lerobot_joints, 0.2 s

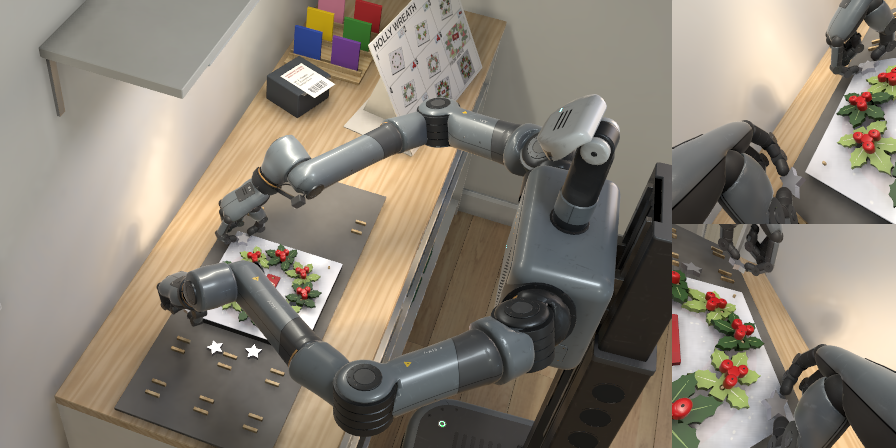R joints 58 45 -58 92 58 -56 23, 672 -71 31, 1 -1 -100, 82 57 0, 14, tips 17 24 108, 26 65 109, 6 44 65, -13 42 58. L joints 74 62 -77 90 83 -43 13, 694 177 65, 0 1 -100, -83 56 0, 5, tips 16 -30 108, 25 -58 109, 6 -44 66, -13 -40 58. Torso joints 553. Base. Camera 241 1154 1486, 12 -67 -73, -96 -26 7
{"right_j1.pos": 57.8, "right_j2.pos": 44.9, "right_j3.pos": -58.1, "right_j4.pos": 91.8, "right_j5.pos": 57.7, "right_j6.pos": -56.2, "right_j7.pos": 22.6, "right_grip.pos": 15, "right_thumb_x.pos": 17.4, "right_thumb_y.pos": 23.8, "right_thumb_z.pos": 107.7, "right_index_x.pos": 25.6, "right_index_y.pos": 64.8, "right_index_z.pos": 108.9, "right_middle_x.pos": 5.6, "right_middle_y.pos": 44.1, "right_middle_z.pos": 65.5, "right_ring_x.pos": -13.5, "right_ring_y.pos": 42.2, "right_ring_z.pos": 57.8, "left_j1.pos": 73.8, "left_j2.pos": 62.2, "left_j3.pos": -76.9, "left_j4.pos": 90.5, "left_j5.pos": 82.6, "left_j6.pos": -43.3, "left_j7.pos": 13.3, "left_grip.pos": 5, "left_thumb_x.pos": 16.5, "left_thumb_y.pos": -30.0, "left_thumb_z.pos": 107.6, "left_index_x.pos": 25.0, "left_index_y.pos": -58.5, "left_index_z.pos": 109.3, "left_middle_x.pos": 5.6, "left_middle_y.pos": -43.9, "left_middle_z.pos": 65.8, "left_ring_x.pos": -13.3, "left_ring_y.pos": -40.4, "left_ring_z.pos": 58.3, "t1.pos": 553.4, "forward.pos": 0.0, "left.pos": 0.0, "turn_left.pos": 0.0}

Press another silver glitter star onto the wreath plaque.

{"right_j1.pos": 57.9, "right_j2.pos": 47.4, "right_j3.pos": -56.8, "right_j4.pos": 95.2, "right_j5.pos": 58.0, "right_j6.pos": -58.4, "right_j7.pos": 24.9, "right_grip.pos": 17, "right_thumb_x.pos": 17.4, "right_thumb_y.pos": 23.1, "right_thumb_z.pos": 107.3, "right_index_x.pos": 26.2, "right_index_y.pos": 68.4, "right_index_z.pos": 108.9, "right_middle_x.pos": 5.6, "right_middle_y.pos": 44.2, "right_middle_z.pos": 71.6, "right_ring_x.pos": -13.5, "right_ring_y.pos": 40.2, "right_ring_z.pos": 64.5, "left_j1.pos": 73.7, "left_j2.pos": 57.9, "left_j3.pos": -76.3, "left_j4.pos": 88.0, "left_j5.pos": 87.5, "left_j6.pos": -43.1, "left_j7.pos": 3.4, "left_grip.pos": 0, "left_thumb_x.pos": 17.9, "left_thumb_y.pos": -36.7, "left_thumb_z.pos": 105.3, "left_index_x.pos": 24.0, "left_index_y.pos": -51.7, "left_index_z.pos": 105.7, "left_middle_x.pos": 5.6, "left_middle_y.pos": -43.9, "left_middle_z.pos": 64.8, "left_ring_x.pos": -13.3, "left_ring_y.pos": -40.9, "left_ring_z.pos": 57.7, "t1.pos": 554.4, "forward.pos": 0.0, "left.pos": 0.0, "turn_left.pos": 0.0}
